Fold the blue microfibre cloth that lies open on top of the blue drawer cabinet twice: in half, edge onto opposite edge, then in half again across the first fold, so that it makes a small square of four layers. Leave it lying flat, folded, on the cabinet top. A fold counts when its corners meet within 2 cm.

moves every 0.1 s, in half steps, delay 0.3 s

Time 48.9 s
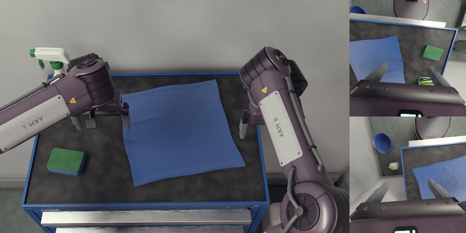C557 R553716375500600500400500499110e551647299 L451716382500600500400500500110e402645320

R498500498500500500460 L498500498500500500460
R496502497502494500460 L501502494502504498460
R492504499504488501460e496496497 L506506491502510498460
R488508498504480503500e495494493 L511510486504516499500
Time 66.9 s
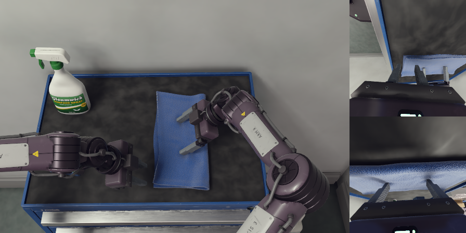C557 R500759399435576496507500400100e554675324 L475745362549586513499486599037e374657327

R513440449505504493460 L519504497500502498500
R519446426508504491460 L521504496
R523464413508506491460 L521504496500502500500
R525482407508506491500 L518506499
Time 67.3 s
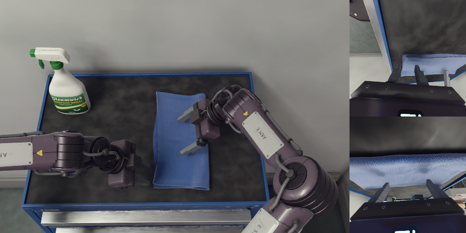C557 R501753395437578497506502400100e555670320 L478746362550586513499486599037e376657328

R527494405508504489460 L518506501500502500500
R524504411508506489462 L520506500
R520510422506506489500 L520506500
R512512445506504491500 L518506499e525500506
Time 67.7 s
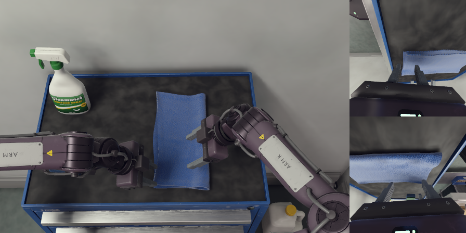C557 R506746376442582505502508400068e565664300 L482747362550586512501486599037e380658330

R505510470505504493500 L512502500500502500500
R500506488503502494500 L504502499
R499502496
hold
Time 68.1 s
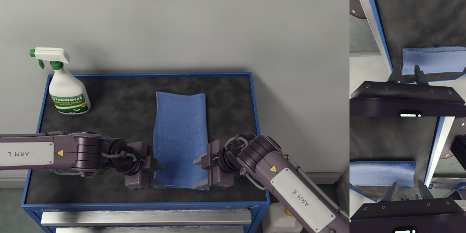C557 R510748362448585513498514401047e573667284 L487749362550586511501486599037e385659332

hold
hold
hold
L498498498
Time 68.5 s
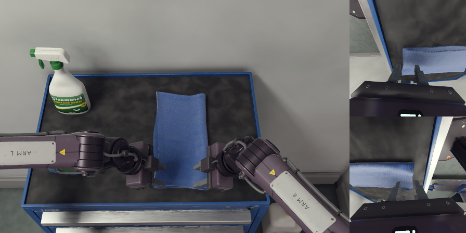C557 R510749362450586513498514401037e573667282 L488749362550586511502486599037e386659332

R498500498 L498500500
R500512498 L496512499
R500526498 L494526499
R500534500 L496534497
R500536500 L498534500
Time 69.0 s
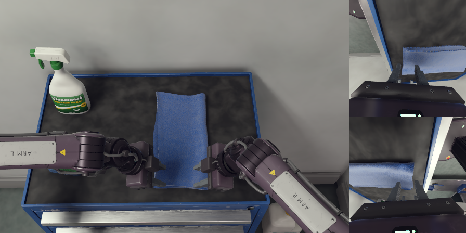C557 R510749362450586513498514401037e573667282 L488749362550586511502486599037e386659332

R498530498 L496532497
R499522496 L496524497
R499518496 L497518495
R498512498 L498512498
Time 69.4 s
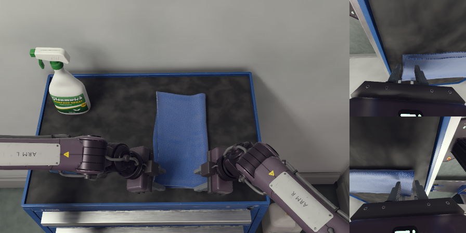C557 R511757362450586513498514401037e574669285 L487757363550586511502486599037e387663334

R498506498 L498506500
hold
hold
R498504498500502500490 L498504500500500500463
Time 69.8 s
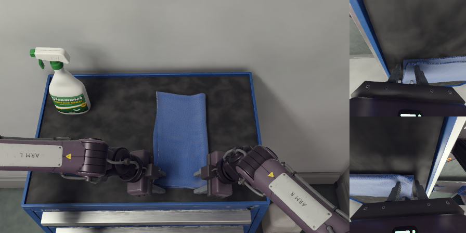C557 R511760362450586513498514401037e574670287 L487760362550586511502486599037e387665336

R498504498500502500490
R498504498500500500490
R498504500500500498490
R498502500500500498490
R498502500500500500490
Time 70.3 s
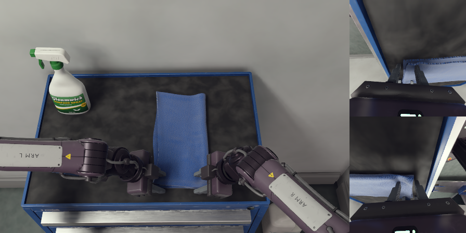C557 R511760362450585513498514401035e574670287 L487760362550586511502486599032e387665336

R498502500500502500490
hold
hold
R498502498500500500490
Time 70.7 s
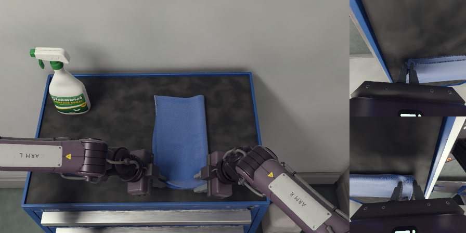C557 R511760362450586513498514401027e574670287 L488760363551585511502485599006e387665336

R499502496500500500491
R499504496498500500494
R499504496498500500495
hold
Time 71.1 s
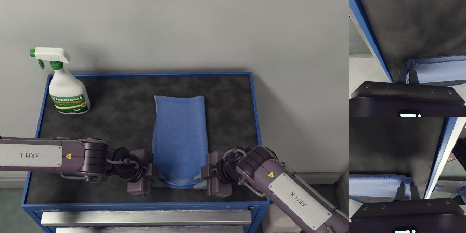C557 R511760362450585514498515401012e574670287 L488760363551585511502486599006e387665336

hold
hold
R498492487 L494492489e503490494
R498474475 L494476479e498480487
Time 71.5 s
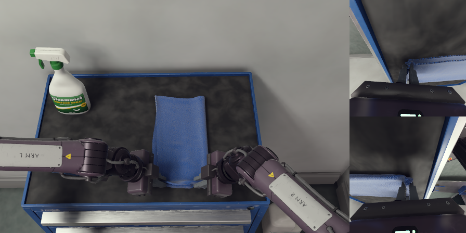C557 R511760362450585514498515401008e574670287 L488760363551585511502486599006e387665336

R499446461 L496450463e494468479
R498422451 L497424451
R498408445 L496410444
R498406445 L495406446
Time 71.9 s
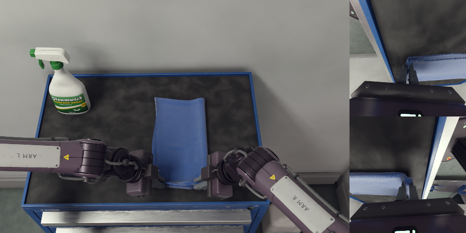C557 R511757359450585513498514401007e575671284 L487757360550586511502486599005e387663335

R496404453 L496404455e481458458
R496406467 L493408468500502500500e481460458
R489428504500504498500 L488430510502506500500
R486460546502508498500 L484460554504508501500
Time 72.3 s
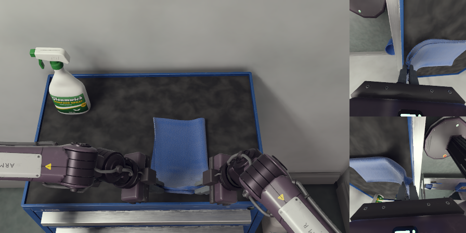C557 R510737348450585514497515401007e576671268 L487737349550586511502486599005e381654327

R487496575502508500500 L487496585502508500500
R493520584502506500500 L493522588502506498500
R497522564504504501500 L496524566e517516519
R500512536 L497512538504502501500
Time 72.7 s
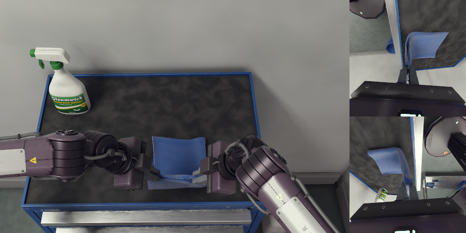C557 R508724352451586517494516401007e573666266 L485724354551586511506484598005e378649321

R500502512 L498502510
hold
L496498497
hold
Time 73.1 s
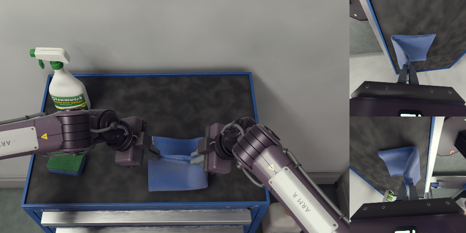C557 R508729365451585519492517402007e571662277 L484729368551585510509483598005e381652325

hold
hold
hold
R500500498
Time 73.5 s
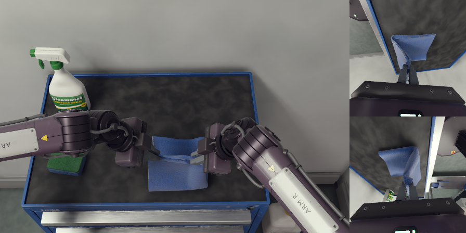C557 R508728365451585519491517402007e570661278 L484729367551585511509483598005e381652325

hold
L496500499
hold
hold
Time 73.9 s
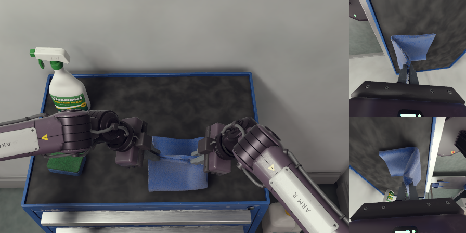C557 R508729365451585519491517402007e570661278 L485729367551585511509483598005e381652325

hold
R498506512 L498506512
R499516528 L499516530
R500532547500502500500 L498532548
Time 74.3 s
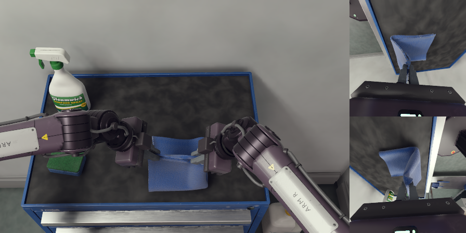C557 R508729366451585519491517402007e570661278 L484729368551585510509483598005e381652326

R500544557 L498546557
R502554555 L500554555
R502556545 L500556547e528532527
R501548531 L500548533e523528520
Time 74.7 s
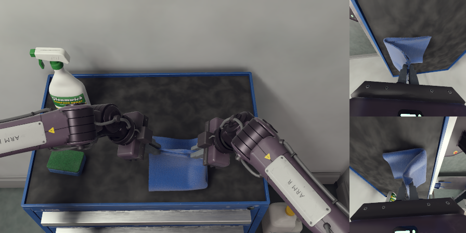C557 R508734373451585519491517402007e568660284 L485734376551585510509483598005e383655329

R501538518 L499538516e517524517
R501524508 L497524508e510518512
R500512502 L497514504e509512508
R500506500
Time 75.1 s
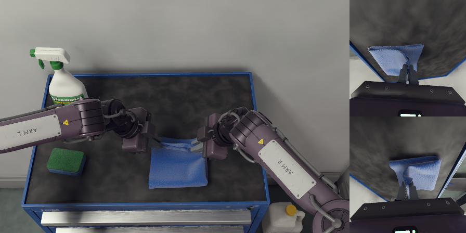C557 R509746383451585519491517402007e565661296 L485746385551585510509483598005e388662334

hold
hold
hold
hold
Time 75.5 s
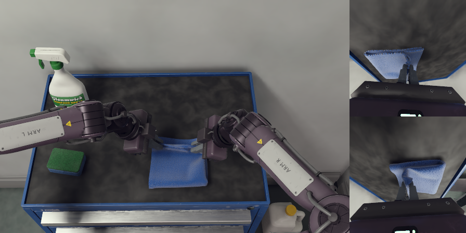C557 R509749384451585520491517402007e565662299 L485749386551585510509483598005e390664336

R499498496500500498537 L496498497500502500539
hold
hold
hold
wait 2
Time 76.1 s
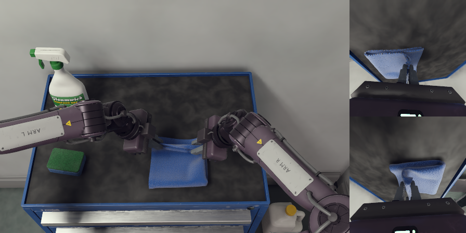C557 R509749384452585520491518402022e565662299 L485749386551585510509483598005e390664336

hold
hold
R501498506 L499498506
R504498521 L498500522
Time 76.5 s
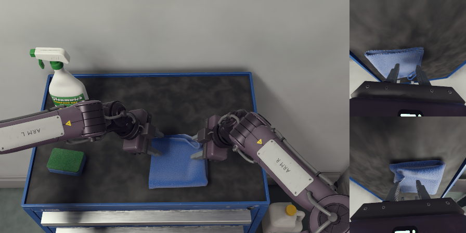C557 R509749384452585520491518402044e565662299 L485749386551585510510483598044e390664336

R510500538 L495502538
R515502551 L496502548
R517508554 L497508552
R516518549 L498518548
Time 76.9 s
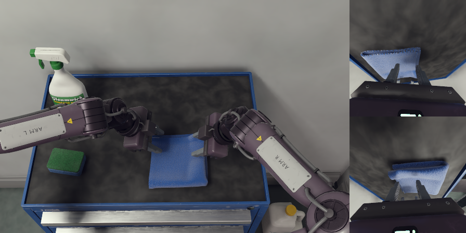C557 R510749387452585520491518402044e564662300 L485749390551585510510483598044e391665336

R512526537 L496526534
R507530517 L497528518
R501524504 L497522506
R498516498 L496516499
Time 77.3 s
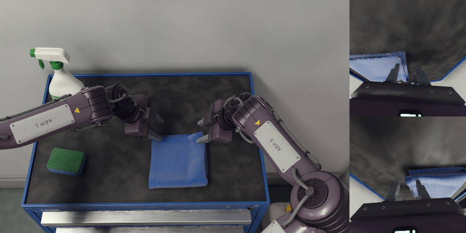C557 R514753399452585519491517402044e560663309 L485752401551585510510483598044e395670339

R498508498 L496508497
hold
hold
hold
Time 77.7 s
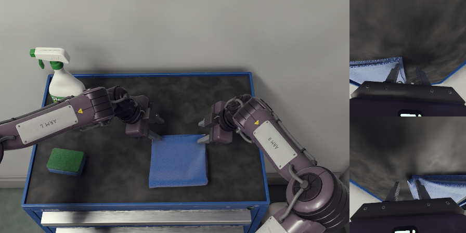C557 R515757401452585520491518402044e559666313 L485757403551585510510483598044e397674341

R501486496 L496484497
R503466494 L495464495e501480492
R509440485 L486438485e489462484
R519422475 L478420476e474454477
R529418462 L466416462e460452473
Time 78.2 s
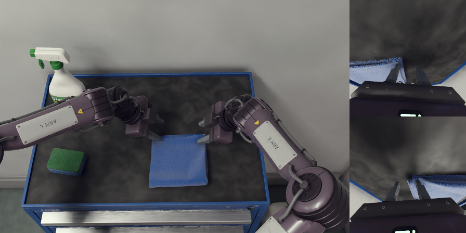C557 R515757401452585520491517402044e559666313 L485756403551585510510483598044e397674340

R539426454 L455426454e451456469
R543440451 L454440451e447462468
R544454455 L453456453500500500500e451470469
R535470465 L465470465
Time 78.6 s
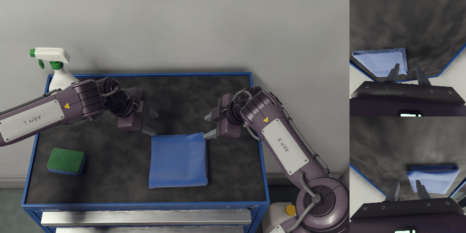C557 R519742396452585520491518402044e561660304 L480741398551585510509483598044e390663335

R520484477 L478482478
R508494489 L488492488
R501498496
hold
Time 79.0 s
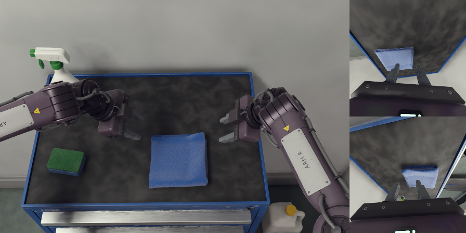C557 R528731387452585520491518402044e564657292 L471731389551585511509482598044e379656328

hold
hold
hold
R499496496
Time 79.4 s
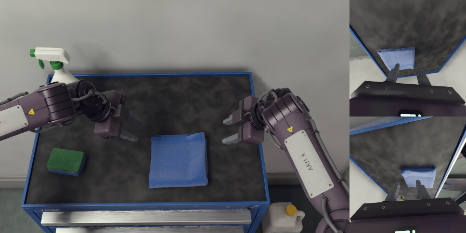C557 R530731386452585520491518402044e564657291 L470730388551585510510482598044e377655327

R497496493 L499498496
hold
R498498498
L496498497
hold
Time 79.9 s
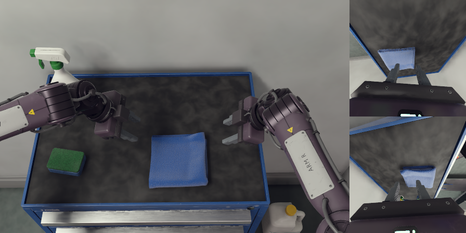C557 R530730385452585520491518402044e565657290 L470730387551585510510482598044e377655327

hold
hold
hold
hold
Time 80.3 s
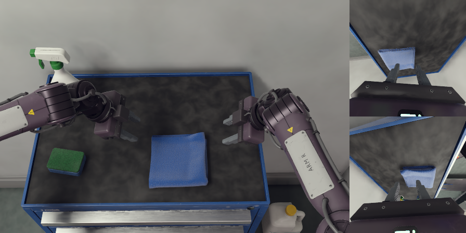C557 R530730386452585520491518402044e565657290 L470730387551585510510482598044e377655327

hold
hold
hold
hold
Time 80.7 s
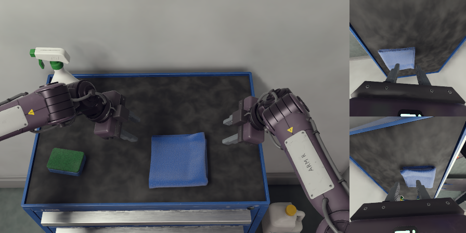C557 R530730386452585520491518402044e565657290 L470730387551585510510482598044e377655327

hold
hold
hold
hold
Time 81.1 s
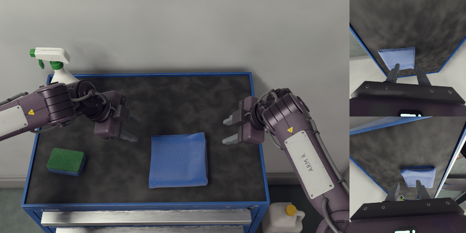C557 R530730386452585520491518402044e565657290 L470730387551585510510482598044e377655327

done
